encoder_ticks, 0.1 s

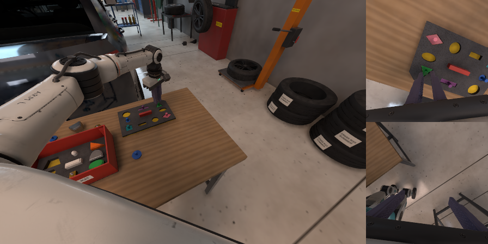R joints -7 114 33 110 -58 104 -148, 337 -381 333, 0 0 -100, 0 -100 0, 128. L joints 86 24 -99 37 89 -80 -93, 645 333 55, 4 11 -99, -96 30 -1, 20. Torso joints 376. Base. Head 17 49. Camera 144 23 521, 62 19 -76, 30 -96 0
1967,3342,2426,3300,1384,3226,368,128,3027,2323,924,2468,3064,1138,984,20,376,0,0,2048,2243,2608

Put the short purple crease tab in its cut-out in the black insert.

1968,3343,2426,3298,1385,3228,367,128,3073,2430,898,2613,3099,1122,1021,46,374,0,0,2048,2242,2609
